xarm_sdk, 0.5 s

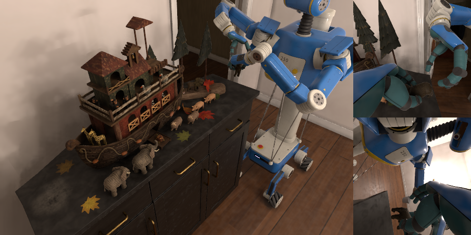R 363 -186 180, 43 35 -84, -44 89 14, 58, tips 15 11 124, 21 85 125, 5 83 126. L 422 -146 155, -51 -26 -82, -46 89 0, 25, tips 14 -27 124, 22 -66 125, 4 -67 125. Base. Camera 1473 539 816, -51 -58 -63, -73 68 -4
right.set_servo_cartesian([362.7, -185.9, 180.4, 170.2, 32.0, -159.0])
right.set_gripper_position(509)
right.move_thumb(14.8, 11.5, 124.4)
right.move_index(21.3, 85.4, 125.1)
right.move_middle(4.5, 82.6, 125.5)
left.set_servo_cartesian([421.5, -145.8, 155.3, -179.9, -34.8, -152.6])
left.set_gripper_position(222)
left.move_thumb(14.3, -26.5, 124.2)
left.move_index(21.6, -66.5, 125.2)
left.move_middle(3.9, -66.7, 125.2)
base.move(0.0, 0.0, 0.0)

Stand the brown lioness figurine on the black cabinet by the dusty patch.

right.set_servo_cartesian([327.2, -238.0, 218.8, 170.2, 31.9, -158.9])
right.set_gripper_position(484)
right.move_thumb(14.7, 12.2, 124.4)
right.move_index(21.3, 81.6, 125.5)
right.move_middle(4.5, 82.2, 125.6)
left.set_servo_cartesian([420.4, -92.4, 187.4, -180.1, -31.7, -142.5])
left.set_gripper_position(88)
left.move_thumb(18.3, -54.5, 114.2)
left.move_index(20.7, -49.4, 119.1)
left.move_middle(4.9, -55.7, 121.2)
